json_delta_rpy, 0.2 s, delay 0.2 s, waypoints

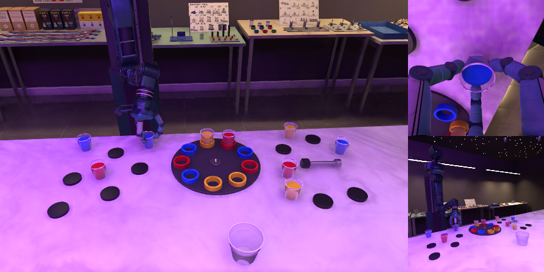R 384 71 49, 0 0 -100, -92 39 0, 43, tips 0 -28 152, 27 15 152, -26 15 152. Base. Camera 1371 156 671, -83 11 -54, 13 99 0

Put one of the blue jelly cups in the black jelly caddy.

{"arm": {"position": {"x": 2.7, "y": 19.8, "z": 30.0}, "rotation": {"roll": -0.1, "pitch": -0.2, "yaw": 0.3}, "grip": 0.19, "thumb": {"thumb_x": 0.0, "thumb_y": 10.3, "thumb_z": -3.4}, "index": {"index_x": -13.2, "index_y": -7.6, "index_z": -5.3}, "middle": {"middle_x": 12.4, "middle_y": -7.1, "middle_z": -4.6}}, "base": {"forward": 0.1, "left": 0.0, "turn_left": 0.0}}
